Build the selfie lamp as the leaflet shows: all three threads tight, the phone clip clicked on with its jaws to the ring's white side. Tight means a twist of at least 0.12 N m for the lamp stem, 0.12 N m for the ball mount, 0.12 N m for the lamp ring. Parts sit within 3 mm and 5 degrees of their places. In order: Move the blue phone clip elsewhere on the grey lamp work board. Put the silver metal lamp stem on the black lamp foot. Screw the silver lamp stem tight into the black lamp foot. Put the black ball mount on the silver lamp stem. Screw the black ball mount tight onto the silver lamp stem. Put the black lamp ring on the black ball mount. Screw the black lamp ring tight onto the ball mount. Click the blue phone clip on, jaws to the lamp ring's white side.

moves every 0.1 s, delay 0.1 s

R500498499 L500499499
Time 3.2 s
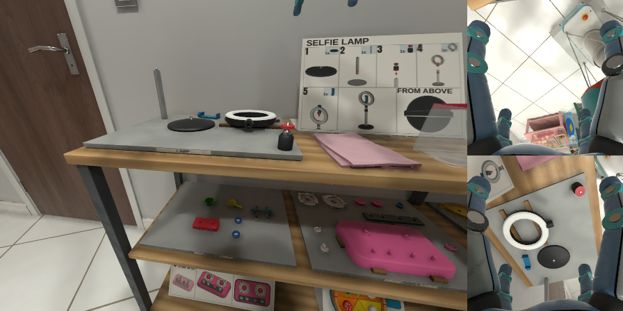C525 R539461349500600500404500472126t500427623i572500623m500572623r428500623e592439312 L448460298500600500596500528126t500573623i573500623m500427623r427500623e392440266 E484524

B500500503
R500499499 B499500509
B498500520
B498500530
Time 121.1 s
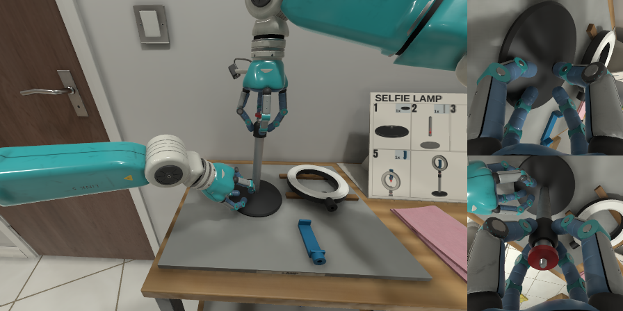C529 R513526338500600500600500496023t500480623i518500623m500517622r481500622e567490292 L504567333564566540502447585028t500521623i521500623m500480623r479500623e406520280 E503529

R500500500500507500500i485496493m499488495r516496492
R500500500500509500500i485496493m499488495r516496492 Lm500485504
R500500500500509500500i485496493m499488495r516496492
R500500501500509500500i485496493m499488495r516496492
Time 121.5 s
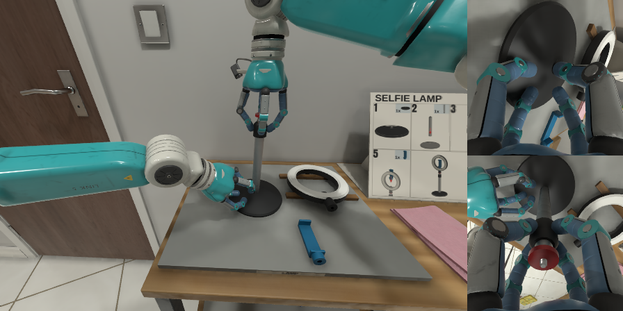C529 R513526338500600500599500487023t500480623i518500623m500517623r481500622e567490292 L504568333564566540502447585028t500521623i521500623m500480623r479500623e406520280 E503529

R500500501499509500500i485496493m499488495r517496492
Rt500512494i485496493m499488494r517496492
R500500501500502500500i485496493m499488494r517496492
Rt500512495i485496494m499488495r517496492 Li508500503
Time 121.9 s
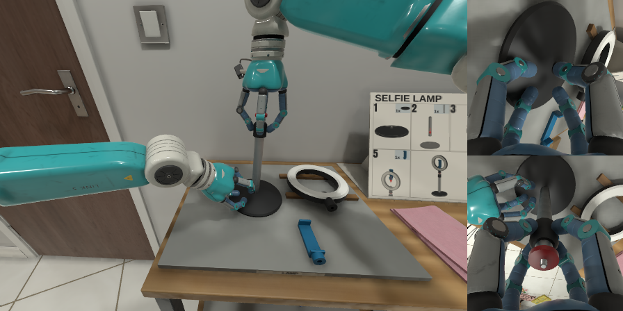C529 R513526338500600500597500477023t500480622i518500623m500517623r481500622e566491292 L504568333564566540502447585028t500521623i521500623m500480623r479500623e406520280 E503529

Ri485496494m499488495r517496492
Ri485496493m499488495r517496492
Ri485496493m499488495r517496492
R500499500500500500500t500508497i490497496m500492497r511497495
Rt500502499i498499499m500498499r503499499 Li508500502
R500499501500501500500t500499500i501500500m500501500r499500500
Rt500498500i502500500m500502500r498500500
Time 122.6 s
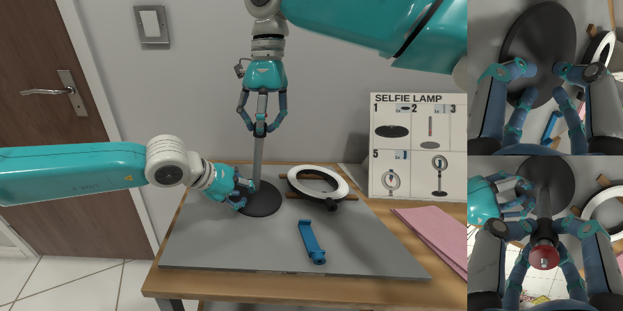C529 R513526338500600500597500477024t500480623i519500623m500518623r481500622e566491292 L504567333564566540502447585028t500521623i521500623m500480623r479500623e406520280 E503529

Rt500497500i503500500m500503500r497500500
Rt500495500i507500500m500507500r495500500
R501499500t500486500i515500500m500516500r486500500 Lm500484504
Ri514500500m500515500
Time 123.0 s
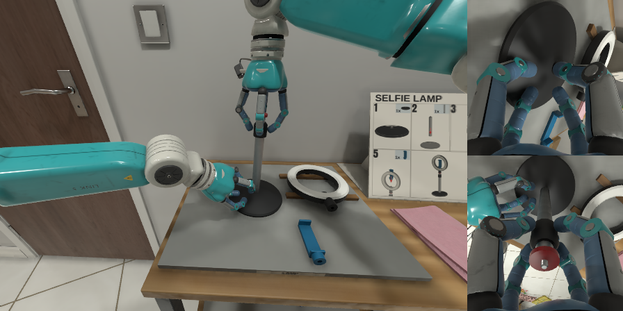C529 R513526338500600500597500477032t500476623i523500623m500522623r477500623e566491292 L504567333564566540502447585028t500521623i521500623m500480623r479500623e406520280 E503529

Rt500491500r490500500
hold
hold
hold
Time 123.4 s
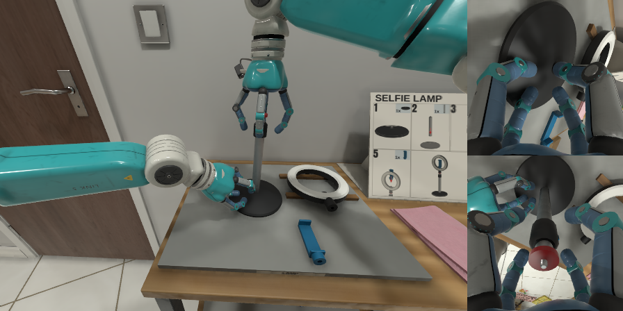C529 R513526338500600500597500476059t500464623i536500623m500536623r464500623e566491292 L504567333564566540502447585028t500521623i521500623m500480623r479500623e406520280 E503529

R500495500 Li507500503
R500482501500497500500
R503468501500492500500
R511458499500485500500e514468507 Lm500484503
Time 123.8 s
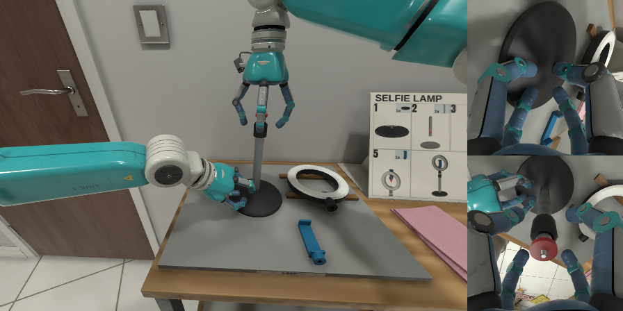C529 R513521338500600501598500480060t500464623i536500623m500537623r464500623e566489292 L504567333564566540502447585028t500521623i521500623m500479623r479500623e406520280 E503529

R522456497500476500500e530457506
R537461495500464500500e546452501
R545475492499455500500e551456495
R545496491499451500500e550475489
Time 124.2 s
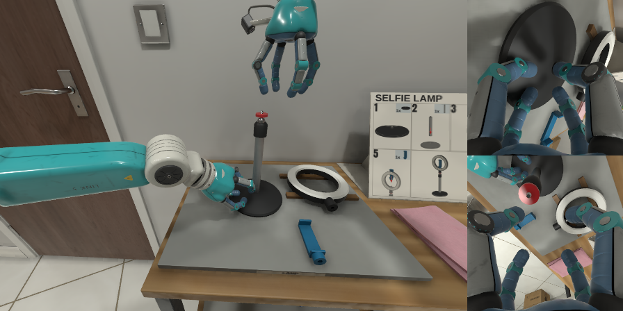C529 R525505336500600501598500522060t500463623i536500623m500537623r464500623e578473294 L504567333564566540502447585028t500521623i521500623m500479623r479500623e406520280 E503529

R540514492499451500500e541497488
R533526494499451500500e532511489 L499507499m500485504
R526531496499451500500 Li508500502
R522534496500450500500
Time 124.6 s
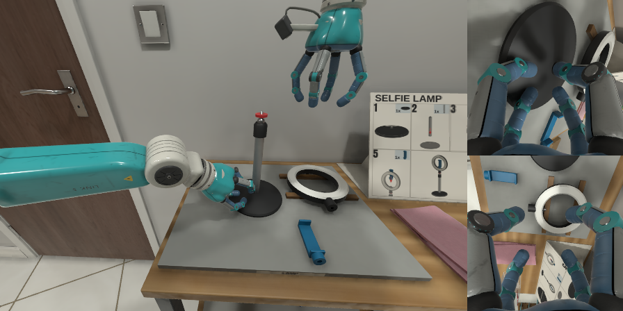C529 R541512333500600500558500582060t500464623i536500623m500537623r464500623e596468289 L504567333564566540502447585028t500521623i521500623m500479623r479500623e406520280 E503529

R520535496500450500500
R518537496500450500500 L500506499
R517539497500451500500
R517542498500453500500
